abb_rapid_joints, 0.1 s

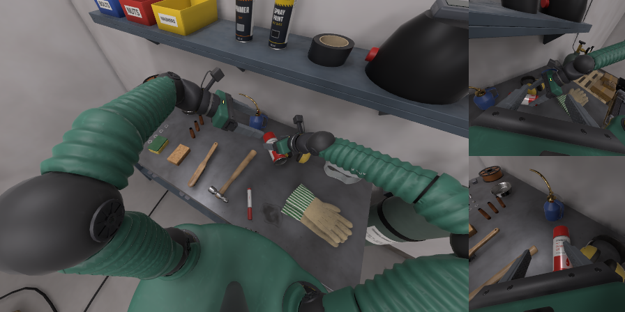R joints 46 45 82 110 116 -29 18, 570 13 1004, 49 46 -74, 72 -69 5, 78. L joints 30 -4 12 111 63 73 80, 469 92 1186, 40 -76 -52, -89 -46 0, 89. Torso joints 566. Base. Head 21 56. Camera 99 25 1541, 52 20 -83, 35 -94 0
T_ROB_R: MoveAbsJ [45.6,45.3,82.0,110.5,116.0,-29.3,17.7], vmax, fine, tool0;
T_ROB_R: g_MoveTo 77.9;
T_ROB_L: MoveAbsJ [29.8,-4.5,12.1,111.4,62.9,73.3,79.7], vmax, fine, tool0;
T_ROB_L: g_MoveTo 89.0;
Set_torso [566.1];
Set_base [0.0,0.0,0.0];
Set_head [20.5,55.8];

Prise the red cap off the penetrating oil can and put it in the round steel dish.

T_ROB_R: MoveAbsJ [34.0,43.4,73.4,103.0,114.8,-36.2,23.6], vmax, fine, tool0;
T_ROB_R: g_MoveTo 82.0;
T_ROB_L: MoveAbsJ [30.7,-4.8,10.8,110.3,62.1,76.0,79.9], vmax, fine, tool0;
Set_base [0.0,-0.1,0.0];
